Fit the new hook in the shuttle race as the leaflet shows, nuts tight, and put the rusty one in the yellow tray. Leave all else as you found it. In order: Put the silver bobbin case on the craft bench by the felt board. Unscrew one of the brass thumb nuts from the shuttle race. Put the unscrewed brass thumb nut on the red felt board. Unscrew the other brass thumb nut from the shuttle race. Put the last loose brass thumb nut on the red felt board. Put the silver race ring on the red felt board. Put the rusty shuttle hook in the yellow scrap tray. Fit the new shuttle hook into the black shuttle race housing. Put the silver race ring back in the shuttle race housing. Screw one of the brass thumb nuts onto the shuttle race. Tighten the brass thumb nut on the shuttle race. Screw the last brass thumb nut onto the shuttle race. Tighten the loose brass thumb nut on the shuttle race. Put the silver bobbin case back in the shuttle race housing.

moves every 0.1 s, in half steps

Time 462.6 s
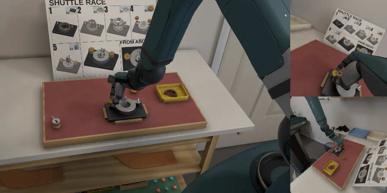C538 R485648437468595495482500598008t513531623i516562625m507545563e529519384

R498500499498514514500
hold
Rt511534484i506468483
hold
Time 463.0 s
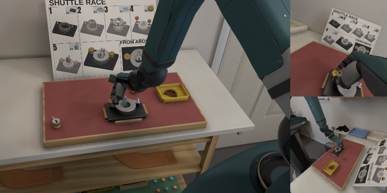C538 R485648437463593496488500599008t513531623i516562625m507545563e529519384

hold
R496500501
hold
hold
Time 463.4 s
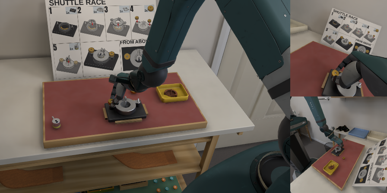C538 R485648437463593496488500599008t515531623i516562625m507545563e529519384

hold
Rt509530487i506471486
Rt504515495i502486495
Rt499500500i501500500
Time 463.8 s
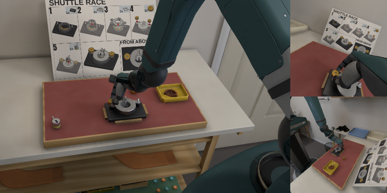C538 R485648437463593496488499599009t515530624i515562625m507545563e529519384

Rt499498500i500502500
Rt500496500i500504500
Rt501492500i500508500m500500502
Rt502492500i500509500m500498507
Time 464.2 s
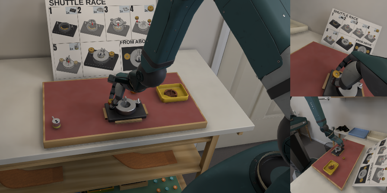C538 R485648437462593496488499599016t514526624i515567625m507545563e529519384

Rt501495500i500505500m500498508
Rt501499500m500499508
R498498499500492492500m500500505
R498498501504478480500m500500503
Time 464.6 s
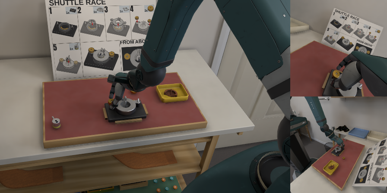C538 R485648437464593495487500599022t515521624i515572625m507543572e529519384

R494498500507462469500m500500502
R492498500511450462500
R492498500516444461500
R492498498519444464500
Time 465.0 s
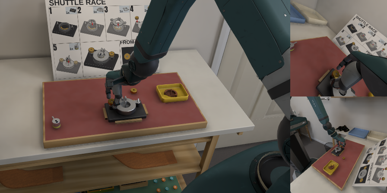C538 R484648437493600497452499587021t515522624i515572625m507543574e528518382

R495498496522444467500
R495500494524444467500
R495500494529444471500
R496502493533444472500
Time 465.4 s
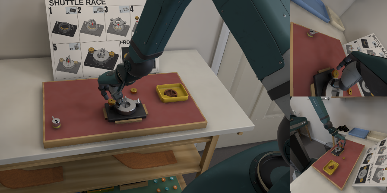C538 R484648437512598517421499562021t515522624i515572625m507543574e526518381

R496502491532450476500
R498502491530460482500
R499502496520474489500
R501502498510488495500
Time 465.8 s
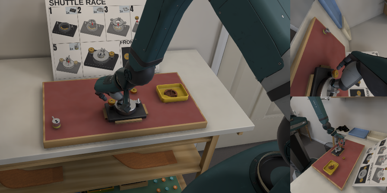C538 R484648436517591537409500541021t515522624i515572625m507543574e525518380

hold
hold
Rt500500501
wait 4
Rt500506500i500496500
hold
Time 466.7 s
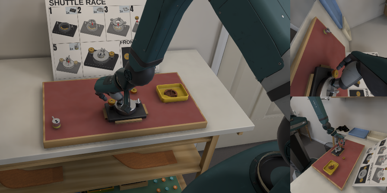C538 R484648436517591538408500540020t515522625i515572625m507543574e525518380

hold
Rt500505499i499496500
Rt500505500
Ri500496500
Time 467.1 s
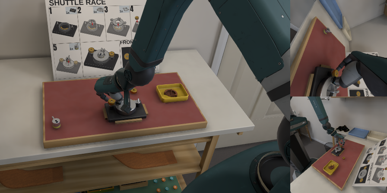C538 R484648436517591538408500540011t514529625i515566625m507543574e525518380

Rt500499500i500496500
Ri501496500
Rt501503499i501499500
Rt502518495i502487496m500500498
Rt503525492i503482493m500500497
Rt503522493m500500497
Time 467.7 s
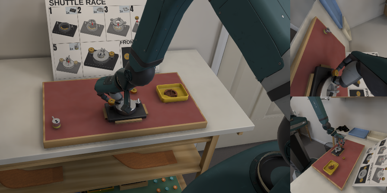C538 R484648437517591538408500540008t514531624i516563625m507543572e525518380

Rt504525491i504478491m500500497
R499498498498502501500t505531487i505473488m500500497
R498498499493508504500t505535484i505469485m500500497
R498498501488514507500t506538481i506466482m500500497
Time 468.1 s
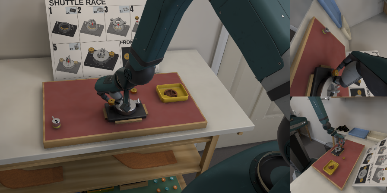C538 R484649437517592536409500542007t513531624i515563625m507544569e525518380

R499496502483522510500t508542478i508463479m500500497
R499496502480528511500m500500497
R499498504480530513500m500500497
R499496504480530513500m500500497
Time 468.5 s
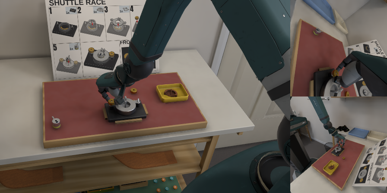C538 R484649437514597519419500559006t510532624i516561624m507544565e526518381

R501498502481530515500
R501498502483530516500t513542477i507465480m500501498
R501498502485530516500
R501498502485530514500
